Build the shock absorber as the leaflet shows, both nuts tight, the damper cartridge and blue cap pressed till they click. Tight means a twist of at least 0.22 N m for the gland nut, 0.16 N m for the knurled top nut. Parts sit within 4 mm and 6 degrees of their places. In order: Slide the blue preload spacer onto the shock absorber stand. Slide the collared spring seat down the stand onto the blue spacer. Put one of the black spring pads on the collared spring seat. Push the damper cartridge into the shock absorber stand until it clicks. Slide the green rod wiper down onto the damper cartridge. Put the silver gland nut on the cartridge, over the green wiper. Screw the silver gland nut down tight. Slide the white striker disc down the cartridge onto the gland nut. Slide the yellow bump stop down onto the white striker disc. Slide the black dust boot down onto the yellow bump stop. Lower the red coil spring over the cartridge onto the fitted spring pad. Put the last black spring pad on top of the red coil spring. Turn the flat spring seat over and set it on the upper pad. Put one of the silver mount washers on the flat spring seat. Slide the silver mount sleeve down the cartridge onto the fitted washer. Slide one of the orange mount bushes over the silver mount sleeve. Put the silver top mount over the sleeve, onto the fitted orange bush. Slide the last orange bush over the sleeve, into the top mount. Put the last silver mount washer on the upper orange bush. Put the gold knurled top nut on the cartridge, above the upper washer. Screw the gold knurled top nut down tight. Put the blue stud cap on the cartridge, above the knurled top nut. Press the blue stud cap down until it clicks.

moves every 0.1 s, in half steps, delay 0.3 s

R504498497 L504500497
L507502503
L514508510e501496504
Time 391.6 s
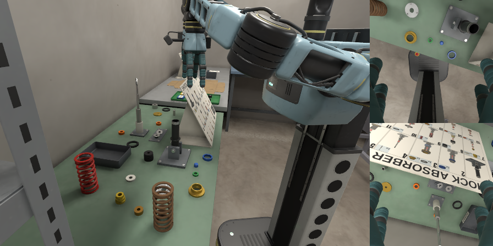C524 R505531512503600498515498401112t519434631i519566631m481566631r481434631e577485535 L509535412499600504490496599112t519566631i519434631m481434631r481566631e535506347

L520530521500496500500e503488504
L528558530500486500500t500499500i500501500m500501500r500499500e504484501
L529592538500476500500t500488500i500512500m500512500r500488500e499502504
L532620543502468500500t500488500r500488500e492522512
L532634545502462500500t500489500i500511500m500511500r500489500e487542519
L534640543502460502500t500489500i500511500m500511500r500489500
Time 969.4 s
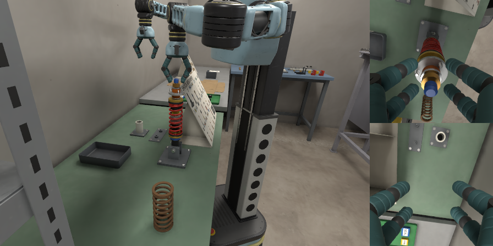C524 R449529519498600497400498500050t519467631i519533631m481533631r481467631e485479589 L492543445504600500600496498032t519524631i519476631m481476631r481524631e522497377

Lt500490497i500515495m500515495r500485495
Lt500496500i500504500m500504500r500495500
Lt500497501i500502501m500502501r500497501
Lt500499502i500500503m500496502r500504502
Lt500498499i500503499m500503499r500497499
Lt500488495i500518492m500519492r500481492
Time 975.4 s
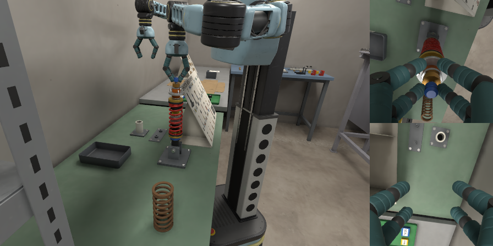C524 R449529519498600497400498500050t519467631i519533631m481533631r481467631e485479589 L491542445504600500600496498012t519514631i519486631m481486631r481514631e522497377

L502474498m500511495
hold
hold
hold
hold
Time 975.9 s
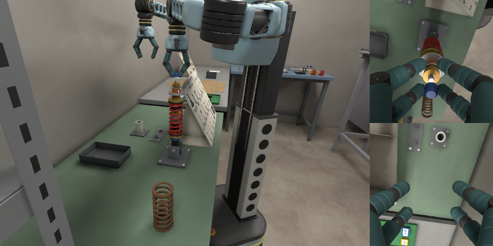C524 R449529519498600497400498500050t519467631i519533631m481533631r481467631e485479589 L491537445504600500600496498012t519514631i519486631m481486631r481514631e522495377

L504512502
L504522502m500512496
L504528502
L504526502
L504522500r500489496
L504520500
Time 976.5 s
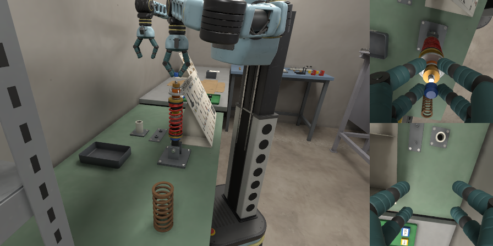C524 R449529519498600497400498500050t519467631i519533631m481533631r481467631e485479589 L492538445504600500600496498012t519514631i519486631m481486631r481514631e522495377

hold
Lr500488496
hold
hold
Lt500502500i500497501m500510496r500491497
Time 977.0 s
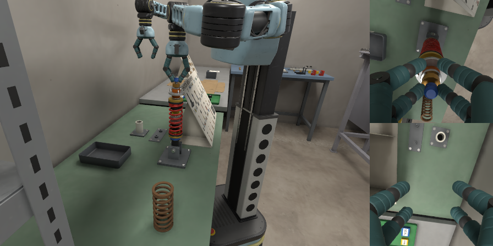C524 R449529519498600497400498500050t519467631i519533631m481533631r481467631e485479589 L492542445504600500600496498012t519514631i519486631m481485631r481514631e522497377

Lt500508499i500492500m500504496r500498497
Lt500507500i500492500m500502497r500499498
Lm500501497r500500498
Lm500500498r500501499
Lm500499499r500502499
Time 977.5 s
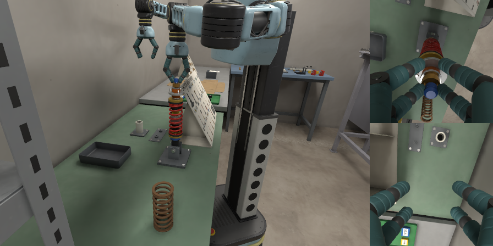C524 R449529518498600498400498500050t519467631i519533631m481533631r481467631e485479589 L492543445504600500600496498018t519517631i519484631m481485631r481514631e522497377

Lm500498500r500503500
L502494498m500498501r500504501
L502486496m500496502r500504502
L502476496m500496502r500504502
L502468498
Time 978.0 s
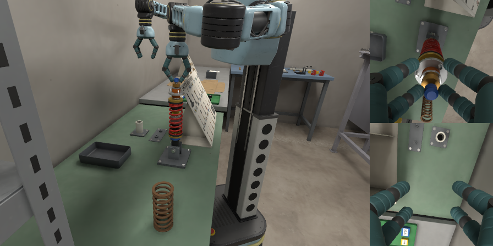C524 R449529519498600497400498500050t519467631i519533631m481533631r481467631e485479589 L492543445504600500600496498028t519522631i519478631m481483629r481517629e522497377

L504470498m500498501
hold
hold
hold
hold
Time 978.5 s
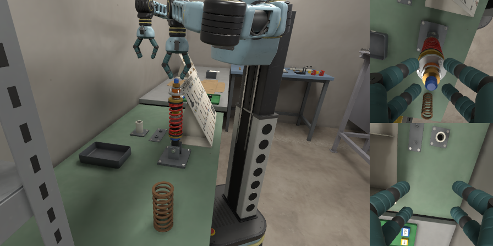C524 R449529519498600498400498500050t519467631i519533631m481533631r481467631e485479589 L492538445504600500600496498028t519522631i519478631m481479631r481522631e522495377

Lt500497500i500502500m500502500r500497500
L502500500t500494500i500505500m500505500r500494500
hold
Lt500494500i500505500m500505500r500494500
Lt500494500i500505500m500505500r500494500
Lt500494500i500505500m500505500r500494500
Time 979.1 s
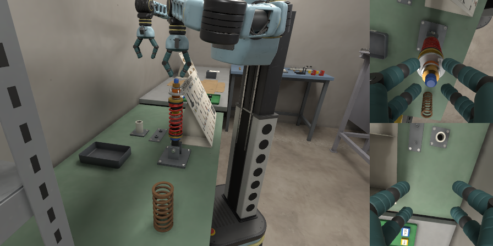C524 R449529519498600497400498500050t519467631i519533631m481533631r481467631e485479589 L492537445504600500600496498023t519519631i519480631m481480631r481519631e522495377

Lt500494500i500505500m500505500r500494500
Lt500494500i500505500m500505500r500494500
Lt500495500i500505500m500505500r500494500
Li500505500m500505500r500495500
Li500505500m500505500
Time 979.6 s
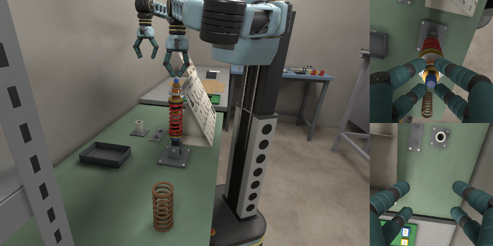C524 R449529519498600497400498500050t519467631i519533631m481533631r481467631e485479589 L492537445504600500600496498007t519510631i519487631m481488631r481511631e522495377

L502502500t500498499i500502499m500502499r500498499
L502504500t500491496i500512495m500512495r500487494
L500508500t500484491i500523487m500523487r500476486
L500508498t500477485i500533477m500533477r500466475
L502510498i500533476m500533476
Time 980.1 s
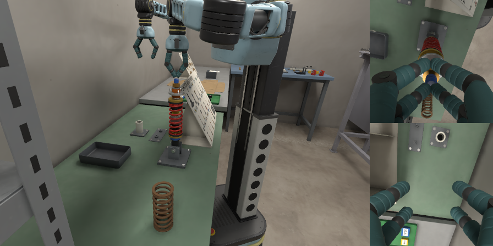C524 R449529519498600497400498500050t519467631i519533631m481533631r481467631e485479589 L492538445504600500600496498000t519504631i519492631m481493631r481505631e522495377

L502510500r500467475
L502514500
L502516500
Lr500468476
Lt500481489i500529481m500529481r500472481
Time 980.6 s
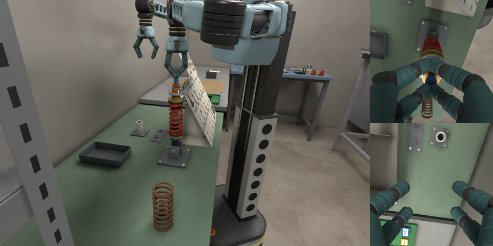C524 R450529519498600497400498500050t519467631i519533631m481533631r481467631e485479589 L492539445504600500600496498000t519503630i519493631m481494631r481503630e522495377

Lt500485492i500524486m500524486r500477486
Lt500488494i500518490m500519490r500483490
Lt500492497i500512494m500513494r500489495
Lt500495498i500508496m500508496r500493497
Lm500509496
L500516498t500494497i500510496m500511495r500492497
L500518498t500493497i500511495m500512495r500491497
Lt500492496i500513494m500514494r500490496
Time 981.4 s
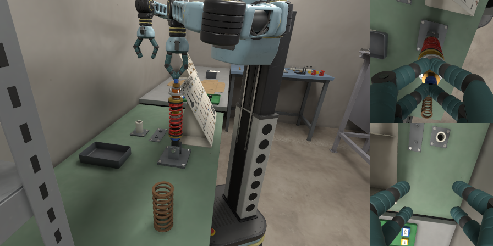C524 R450529519498600497400498500050t519467631i519533631m481533631r481467631e485479588 L492539445504600499600496498000t519504631i519492631m481492631r481503629e521496378

Lt500494498i500509496m500510496r500494498
L500512498
L500502500
L500494500
L500486500t500495497r500493498
L502486500t500498498i500506497m500507497r500496499
Lt500508499i500497499m500497499r500506500
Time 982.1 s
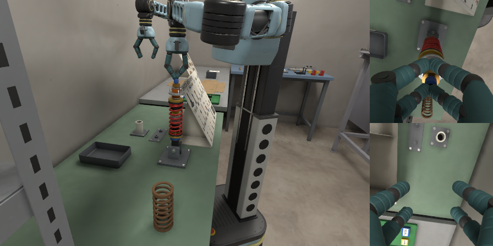C524 R450529519498600497400498500050t519467631i519533631m481533631r481467631e484479588 L492539445504600499600496498000t519503631i519492631m481492631r481503629e521496378

Lt500515500i500488500m500488500r500516501
Lt500516501i500486501m500487500r500517501
Lm500489500
Lt500505500i500495500
hold
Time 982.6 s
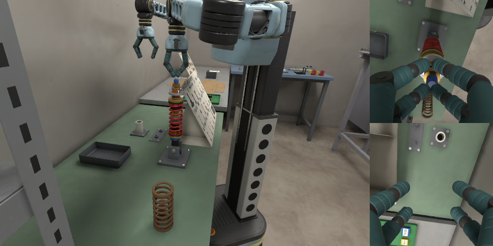C524 R449529519498600497400498500050t519467631i519533631m481533631r481467631e485479589 L491537445504600500600496498006t519511630i519489631m481489631r481509631e521495377

hold
hold
L504512498
L504524498
L504530498
L504528498
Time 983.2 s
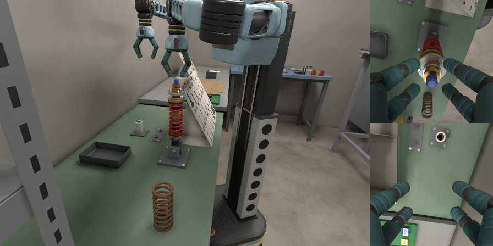C524 R449529519498600497400498500050t519467631i519533631m481533631r481467631e485479589 L491537445504600500600496498027t519522631i519478631m481478631r481522631e521495377

L504520498
hold
hold
Lt500495500i500505500m500505500r500494500
hold
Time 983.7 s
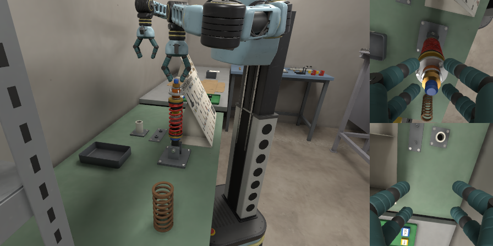C524 R449529519498600497400498500050t519467631i519533631m481533631r481467631e485479589 L491542445504600500600496498027t519522631i519478631m481478631r481522631e522497377

Lt500495500i500505500r500494500
Lt500496500i500505500m500505500r500496500
Lt500498499i500504499m500504499r500495498
Lt500493497i500512495m500512496r500487495
Lt500488495i500518492m500519492r500480491
